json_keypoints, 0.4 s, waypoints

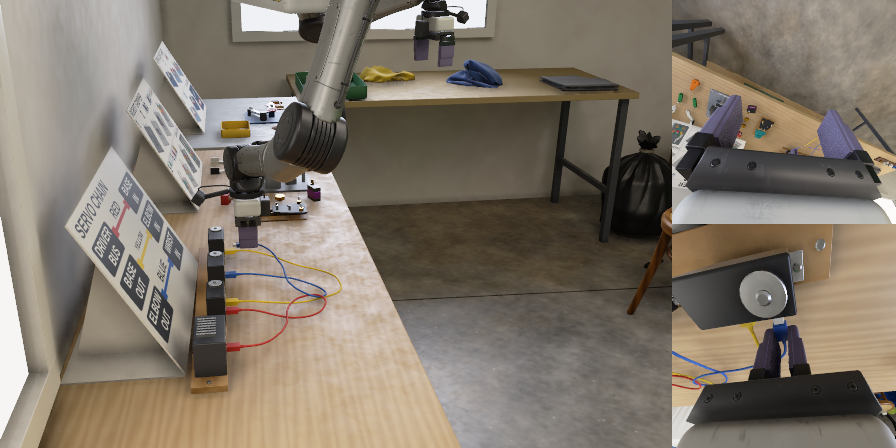R -117 12 866, 0 0 -100, 32 95 0, 13. L 459 189 1182, 0 0 -100, 0 -100 0, 94. Base. Camera -618 -1353 1475, 43 82 -37, 89 -46 0
{"right": {"points": [-116.5, 11.9, 986.1, -121.9, -3.7, 866.1, -111.3, 27.4, 866.1]}, "left": {"points": [458.6, 188.7, 1302.3, 458.6, 131.7, 1182.2, 458.6, 245.7, 1182.3]}, "base": [0.0, 0.0, 0.000]}

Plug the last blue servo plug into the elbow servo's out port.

{"right": {"points": [-118.4, 12.4, 985.7, -122.7, 0.2, 865.7, -114.4, 24.7, 865.7]}, "left": {"points": [458.5, 188.7, 1302.2, 458.5, 131.7, 1182.2, 458.4, 245.7, 1182.2]}}
